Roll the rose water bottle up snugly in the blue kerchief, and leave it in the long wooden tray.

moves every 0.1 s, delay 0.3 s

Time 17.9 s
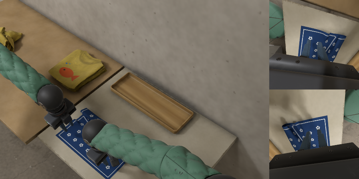C548 R474780408509599510434514426022e542668317 L432780446509599510566486574022e320691498

R497517496 L497517496499500501500
R499510498 L499510498
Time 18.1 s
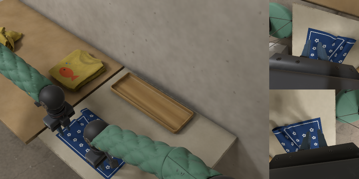C548 R471783404502600503434504425022e544671319 L428784442502600502567497574022e322693499

R500505498
L500506499
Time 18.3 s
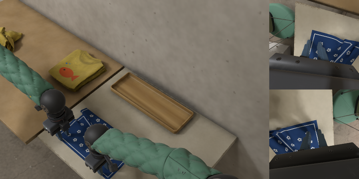C548 R469789403500600500433500425022e545674321 L427789441501600500567499574022e323695500

hold
hold
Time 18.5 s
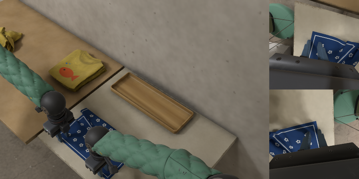C548 R469790403500600500433500425022e545675322 L427790440501600500567500575022e323696501

hold
R500503498500500500490 L500504499500500501490
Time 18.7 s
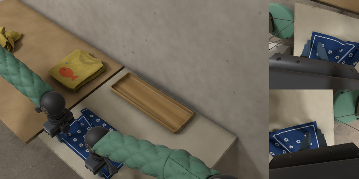C548 R469790403500600500434500425022e545676322 L427790440501600500567500574022e323696501

R500502498500500500490 L500503499500500500490
R500502498499500500490 L500503499500500500490
R500502498499500500493 L499503498500500500494
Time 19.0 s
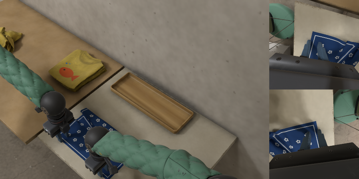C548 R469790403500600500434500425022e545676322 L427790440500600500567500574022e324696501

R500502498500500500494 L499503498500500500494
R500502498500500500495
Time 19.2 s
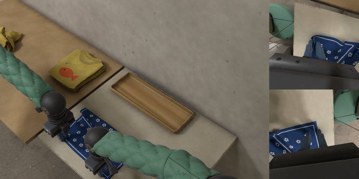C548 R469790403500600501434500425013e545676322 L427790440500600500567500574013e323696500

hold
hold
